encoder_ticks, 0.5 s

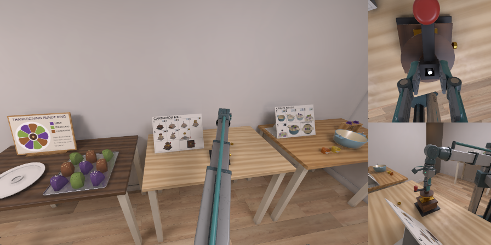R joints 61 99 140 168 -4 -93 -11, 422 -688 1022, 0 -12 -99, -76 -64 8, 28. Torso joints 636. Base. Camera 19 106 1651, 62 -61 -49, -70 -71 0
2737,3176,140,168,2007,987,1920,28,636,0,0,2048

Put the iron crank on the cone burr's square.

2747,3167,150,177,2047,938,1914,0,636,0,0,2048
